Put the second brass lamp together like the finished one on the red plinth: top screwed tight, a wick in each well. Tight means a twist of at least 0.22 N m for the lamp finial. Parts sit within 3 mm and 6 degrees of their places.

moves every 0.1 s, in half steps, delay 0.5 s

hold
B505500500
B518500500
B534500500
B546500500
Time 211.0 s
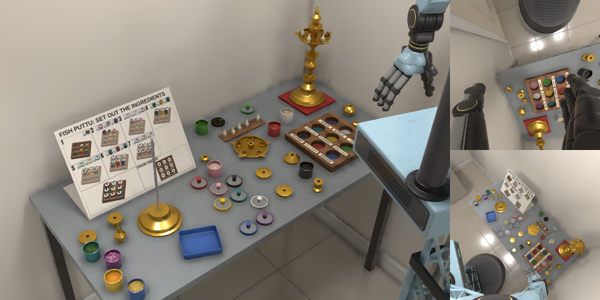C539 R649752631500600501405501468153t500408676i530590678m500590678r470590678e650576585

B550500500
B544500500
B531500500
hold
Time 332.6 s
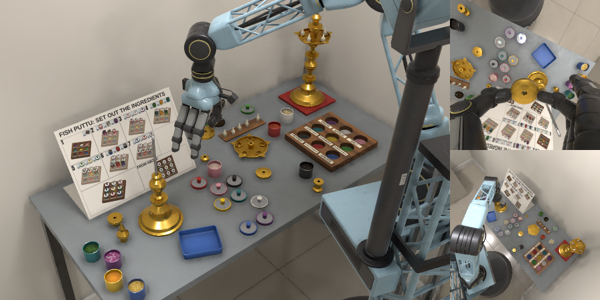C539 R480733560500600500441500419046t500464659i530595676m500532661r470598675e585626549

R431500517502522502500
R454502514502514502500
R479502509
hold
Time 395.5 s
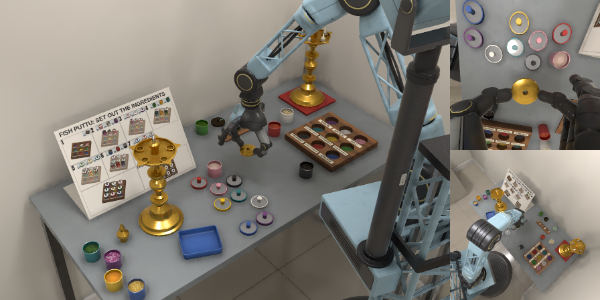C539 R517783603500600500426500568046t500465659i530595676m500533662r470603673e584630561

R448436465
R446440465498500500500
R446440465
R442444462
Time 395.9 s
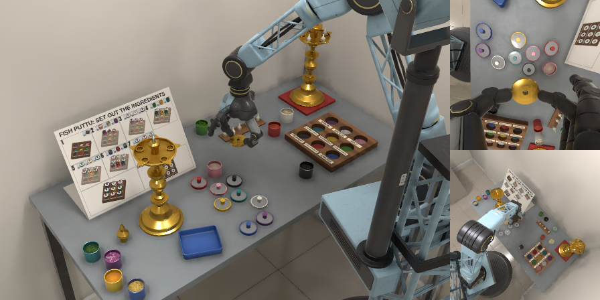C539 R507767596500600501425499566046t500465659i530595676m500533662r470603673e586627554

R441446460
R439450460500498500500
R438450462
R439452460
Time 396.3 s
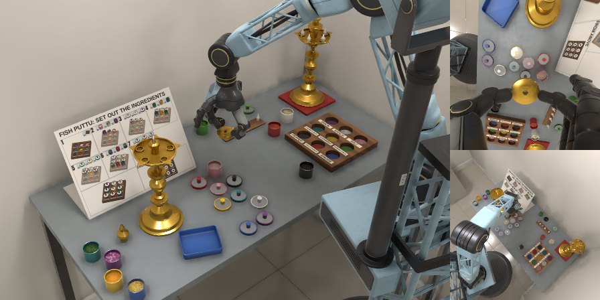C539 R497756590500600500425500566046t500465659i530595676m500533662r470603673e586626549

R437454459500498500500
R435458457
R435458457500498500500
R435458457500498500500
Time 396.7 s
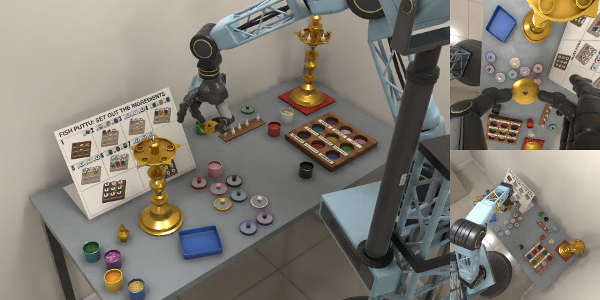C539 R483744581500600500425500566046t500465659i530595676m500533662r470603673e582626547

R435460457498496500500
R435462459
R438466462500498500500
R450472467
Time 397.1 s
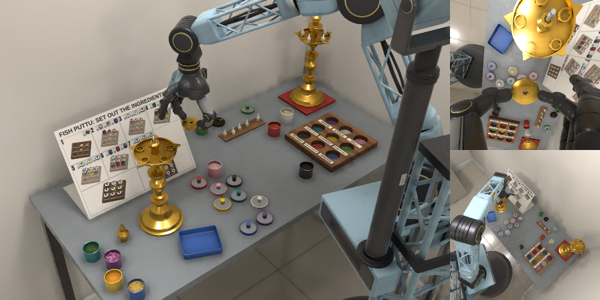C539 R471736574500600500424500565046t500465659i530595676m500533662r470603673e576629545

R463480475500498502500
R481488487
Rt500512494i500499500m500483494r500504497
hold
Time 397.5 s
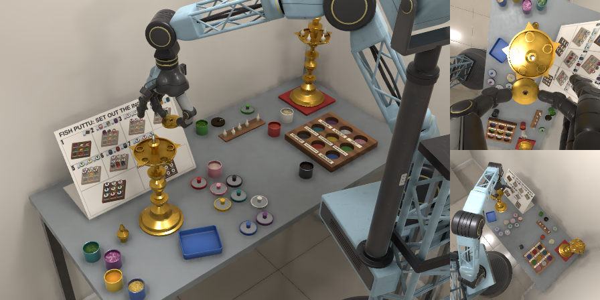C539 R457728564501600500423500564046t500465659i530595676m500533662r470603673e568633544

hold
R489506489499500504500
R481514475497500508500t500513493m500479490
R480520471497500510500
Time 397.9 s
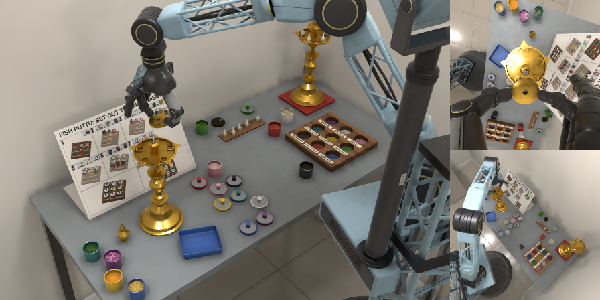C539 R453726562500600500423500563046t500465659i530594676m500534662r470603674e564635543

R485520480
R493516489499500504500
R497516496
R500514500
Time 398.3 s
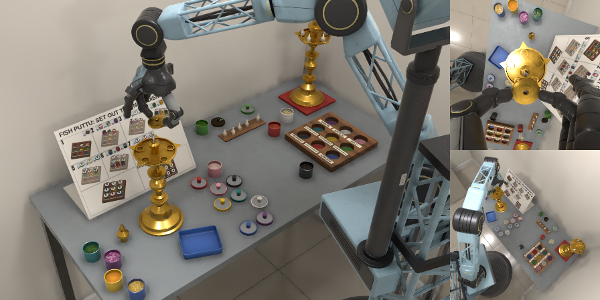C539 R451728560497600499423499563046t500466658i530594676m500534663r470601674e564635543

R502514502
R502518500
R502522500
R500524500
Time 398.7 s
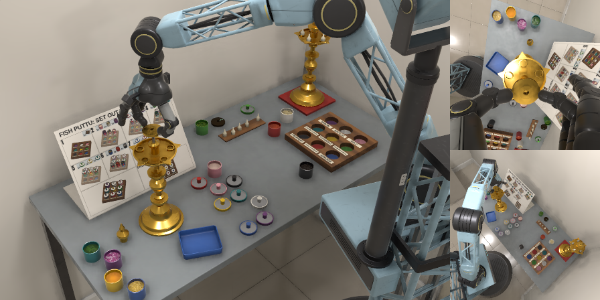C539 R449732557494600498423497563046t500466658i530594676m500534663r470601674e563635543

R500522500t500510496m500484493r500505497
R500514500t500503499m500494498r500502499
R500506500t500499500m500500501r500501500
R500502500m500501502r500499500
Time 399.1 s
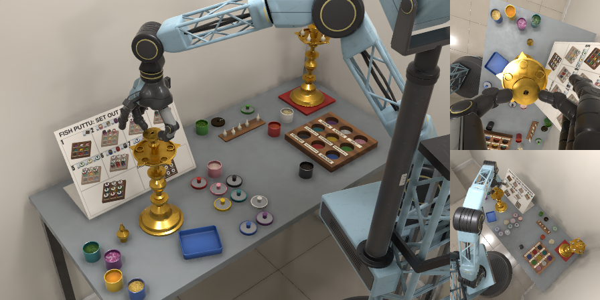C539 R449736557494600498423497563046t500466658i530594676m500534663r470601674e563636543

Rt500499500m500502503
Rt500498500m500502503
Rt500496501i500506498m500504506r500505497
Rt500495502m500505507
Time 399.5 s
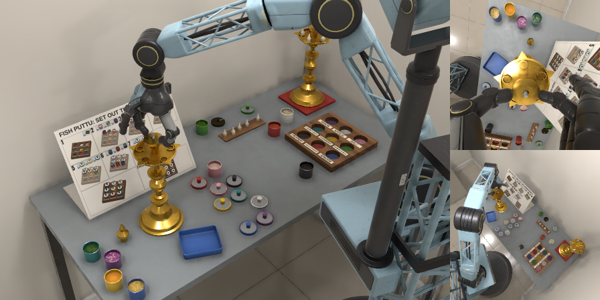C539 R449739557494600498423497563046t500465658i530594676m500534663r470602674e562636544

Ri500504498m500504506r500504498
R492494487t500497504i500510494m500501501r500509495
R476486471t500499503i500516490m500499497r500513491
R462484455i500516490m500498495r500510493
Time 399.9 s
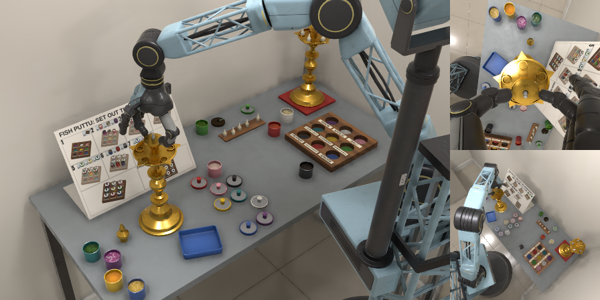C539 R449739557494600498423497563051t500464658i530595676m500537667r470602674e562636544

R454488448i500518487m500501499r500513489
R445506440500496498500t500505495m500498496r500509492
R434528435503492496500t500504495m500496493
R429558438503486496500
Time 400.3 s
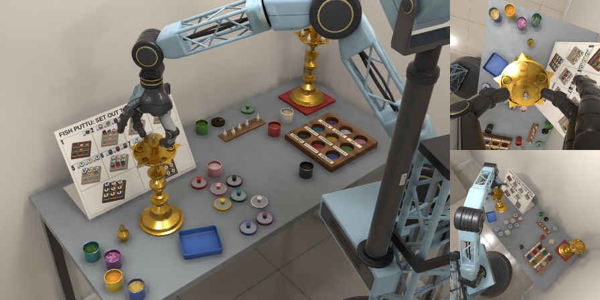C539 R445737553494600498423497563058t500459663i530610668m500540670r470614666e561637543

R435578445503480496500t500501498m500496495
R445592458504474499500m500497497
R450600465504472499500t500501500
R457606472504472499500t500499504i500499500m500498499r500499501
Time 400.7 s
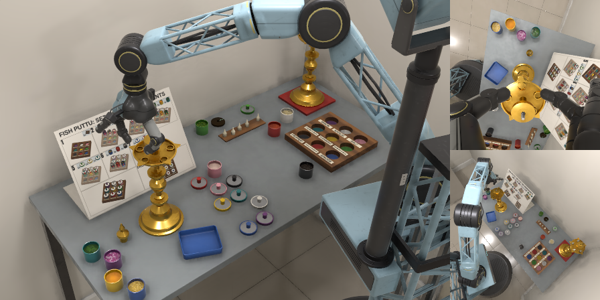C539 R435739543496600499421498561051t500463660i530624657m500537665r470624658e550644539

R465608477504472499500t500498502i500500499m500499500r500500501
R475612489504474499500t500500501i500501500
R484614498504476499500t500504498i500498502m500494498r500497503
R500610512504482499500t500502499i500501500m500501500r500499500
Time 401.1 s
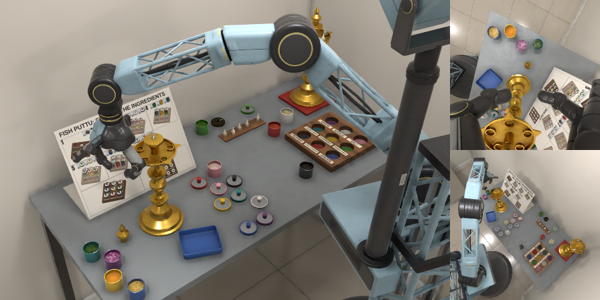C539 R423756533499600501412499547046t500464657i530625657m500533660r470625657e535658536

R513598522506488501500t500501499r500501499
R521574525i500501499m500503501r500503497
R519550521502500500500r500505496
R512526514502500500500
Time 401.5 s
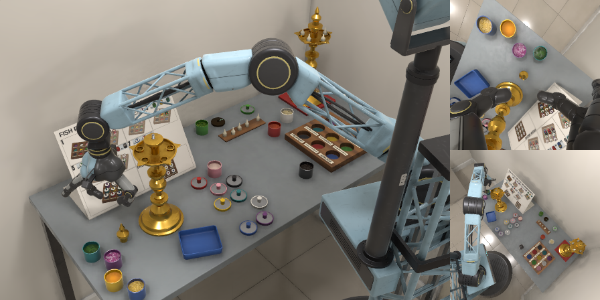C539 R417782530502600504404501528042t500465658i530624658m500530659r470623659e525672535

Rr500502498
hold
hold
R500522502
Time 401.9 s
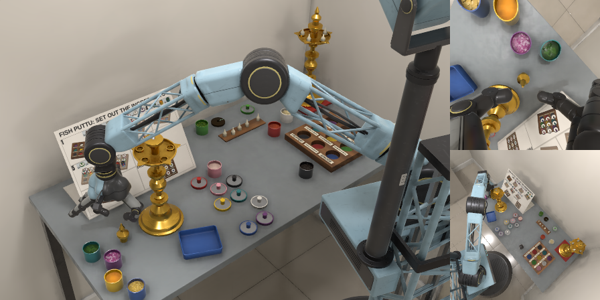C539 R420795534502600506403500525044t500465658i530624657m500532660r470623659e522677536

R501546504
R501564504
R501564504
R502556502
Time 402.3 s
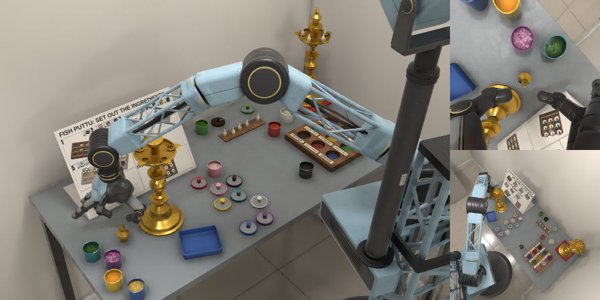C539 R420797535502600507403500525045t500465658i530625657m500532660r470624657e523677536

R502548500t500503500m500499500
R500536500t500507500m500495500
R500526500t500510500m500492500
Rt500507500m500489500
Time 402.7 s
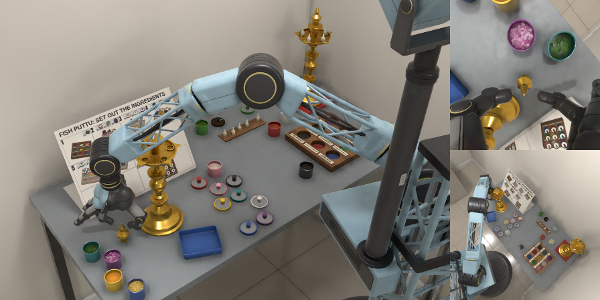C539 R421808536502600507403500525045t500465658i530625657m500532660r470624657e520682537

R500502500t500499500i500499501m500500499
Rt500501498i500496504m500497497r500496504
Rt500504497i500493506m500492495r500493506
Rt500505497i500493506m500490496r500493506
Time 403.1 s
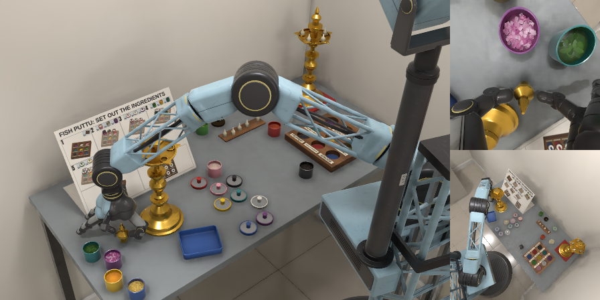C539 R421817536502600507403500525034t500471658i530625657m500528660r470624657e517687537

Rt500507498i500492506m500489497r500492506
R500496500i500492506r500492506
R500480500i500492506r500492506
R496458499500496500500i500492505r500492505
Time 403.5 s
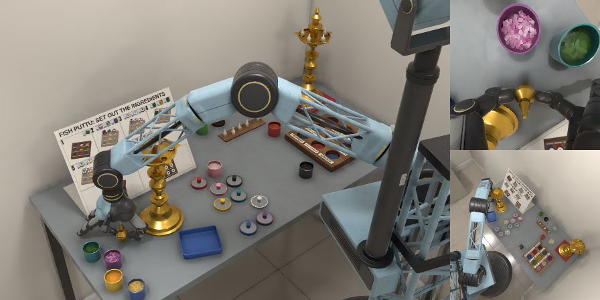C539 R421817536502600507403500525034t500471657i530622660m500527659r470621660e517687537

R477430503500482500500i500492505r500492505
R459414507500464500500i500493504r500494504
R444406513500446500500i500492504r500493504
R442402514498434500500
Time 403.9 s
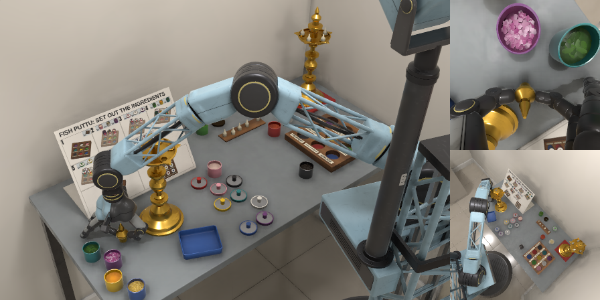C539 R421816536502600507403500525032t500471657i530612667m500527660r470612667e518686537

R452402516498428500500i500494503m500489495r500498501
R463404517500426502500i500494502r500498501
R480404514500424502500
R492406513500422502500
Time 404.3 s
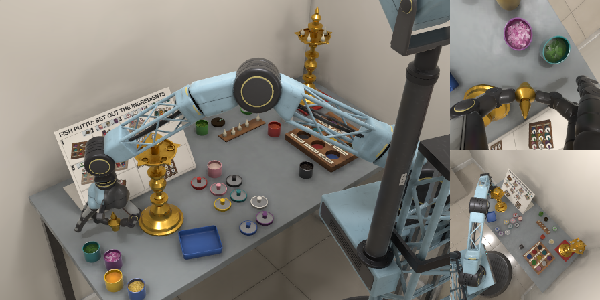C539 R412797537500600507400500496032t500471657i530601673m500527660r470602673e519685538

R506412515500424500500e524470533
R517414512500424500500
R528416514500424500500
R537418513498424500500
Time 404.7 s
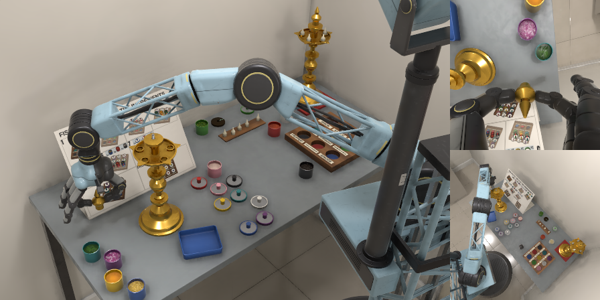C539 R405780540496600506413500452032t500471657i530595676m500527660r470600674e520684542

R547420512498424500500
R553422513498424500500
R559422512498424500500
R561426512498424500500
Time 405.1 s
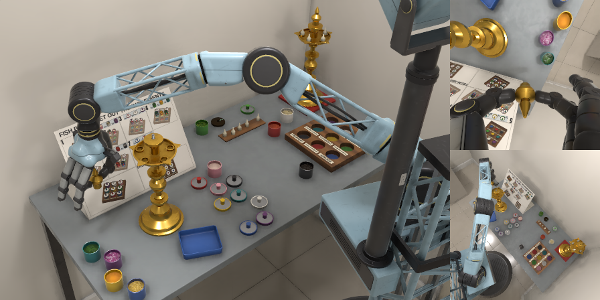C539 R409760543493600504457500410032t500471657i530594676m500527660r470599675e526676549

R565428515498424500500
R566430517498424500500
R570434521498424500500
R572440524498426500500
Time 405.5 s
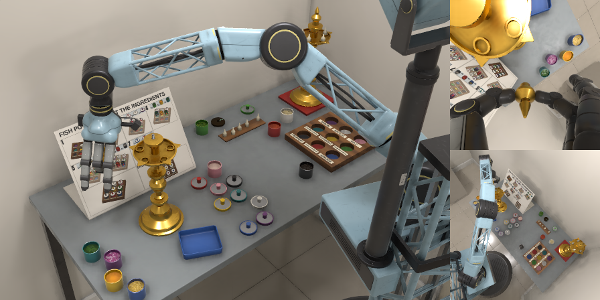C539 R418747545493600500504500400032t500471657i530594676m500527660r470599675e537664557

R573450528498430500500
R569460529500436500500
R557476528500452498500
R544488522498468498500
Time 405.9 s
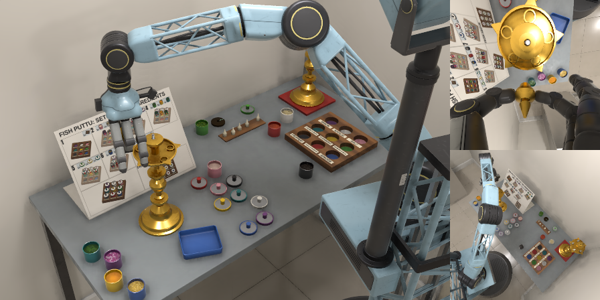C539 R433731549494600496561501421032t500471657i530594676m500527660r470599675e550655565

R525498511498484498500
R509500505
hold
hold
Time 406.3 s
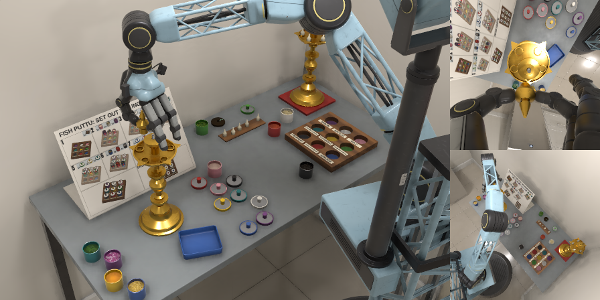C539 R445724553495600495586501449032t500471657i530594676m500527660r470599675e562649572

R499514506
R497526510
R497530510
R499524504e496512514
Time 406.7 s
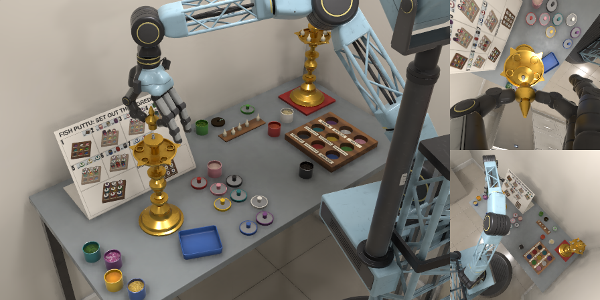C539 R448724555497600494589500455032t500471657i530594676m500526660r470599675e565648574

R502518500e497510510
R500516500
R500514500
R502512500
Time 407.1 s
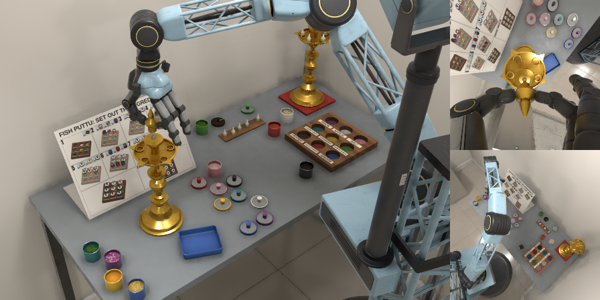C539 R448729556497600494589500455032t500471657i530594676m500526660r470599675e564650575

R502508500
R500502500
hold
hold
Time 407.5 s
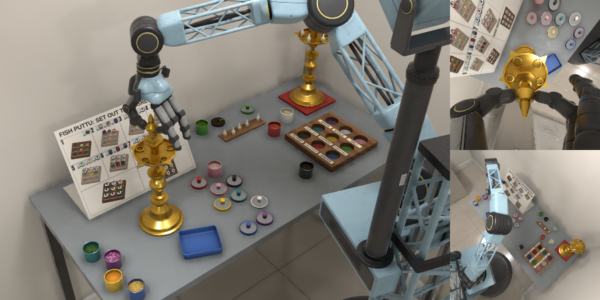C539 R448732556497600494589500455032t500471657i530594676m500526659r470599675e563651577

R500500500500536498500
R500500500503574496500
R500500500504592497500t500505499m500490496r500499500
R500500500504592497500
R500500500503592496500r500498500
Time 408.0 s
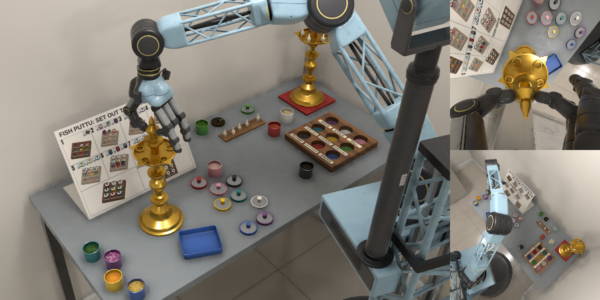C539 R448733556497600494589500455032t500472657i530594676m500527660r470599675e563651577

R502500500501592494500r500497501
R502502500501594494500
R502502500501594494500
R502500498501594494500
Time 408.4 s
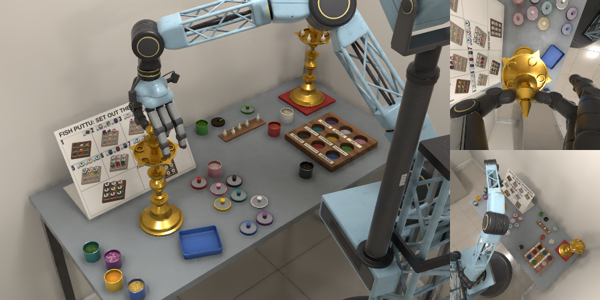C539 R448733557496600497557500418032t500472657i530594676m500527660r470598675e564646569

R502502500501596496500
R502502498501596496500
R502500498498596498500
R502502498498594498500
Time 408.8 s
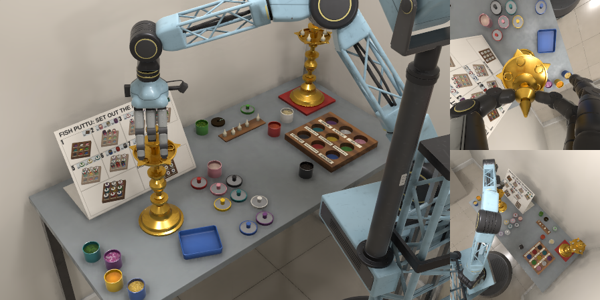C539 R448733557498600500486500401032t500471658i530594676m500526659r470596676e562643561

R503502496500592498500
R503502496502592498500
R503502496500592500500
R503502494500592500500
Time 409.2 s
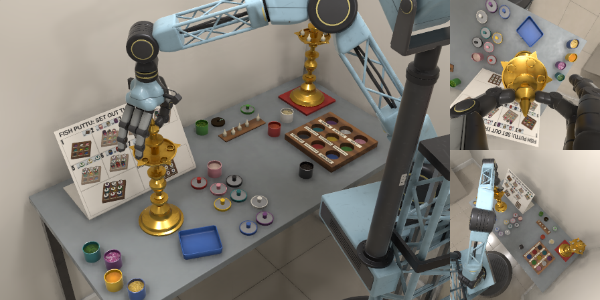C539 R448733557500600501433500426032t500471658i530594676m500526659r470596676e561641555

R503502494500592498500
R501502494500592498500
R501502494500592498500
R501502492502592498500
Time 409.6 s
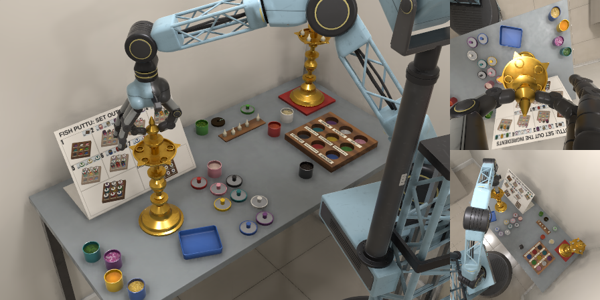C539 R448733557500600500400500492032t500471658i530594676m500526659r470596676e560639549

R501502492502592498500
R499502492502592500500
R499502494500592500500
R497502494500590498500
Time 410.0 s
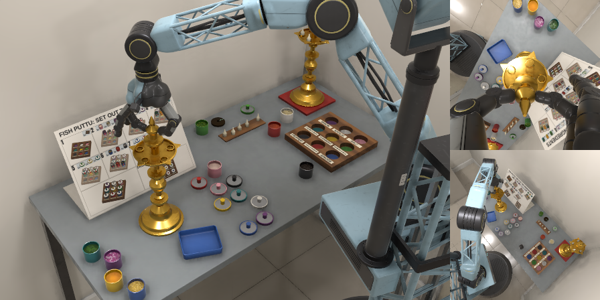C539 R449733557500600500416500555032t500472658i530594676m500527659r470596676e560638543

R497502494500590498500
R497502494500592498500
R497502494500592500500
R497502494502592498500e494500481
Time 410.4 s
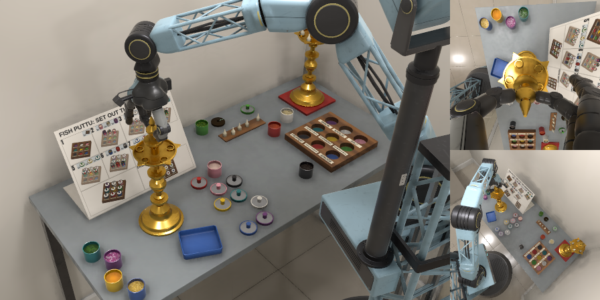C539 R449733557500600500468500595032t500472658i530594676m500527659r470596676e559637538

R497502494502592498500
R495504495500588498500t500503498m500492497r500499500
R497502496500570500500t500501499m500497499
R497502496500544500500t500499500m500499500r500501500
